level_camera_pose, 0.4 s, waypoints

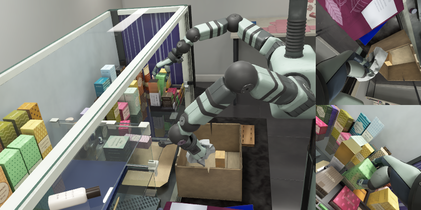R -56 648 1518, -18 98 -10, -97 -16 16, 38, tips 15 13 105, 17 64 105, 3 64 105, -10 63 102. L 67 734 1014, 16 37 92, -48 -79 40, 0, tips 8 -39 103, 18 -39 104, 3 -46 109, -10 -38 102. Base. Camera 1093, -5 46 88, 99 11 0
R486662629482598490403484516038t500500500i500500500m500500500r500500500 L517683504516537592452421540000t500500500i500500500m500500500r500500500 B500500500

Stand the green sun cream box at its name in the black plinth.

R484662629491599492402492516023t501534489i500482496m500489497r500496499 L517683503516537592452421540000t508475486i498515492m502517491
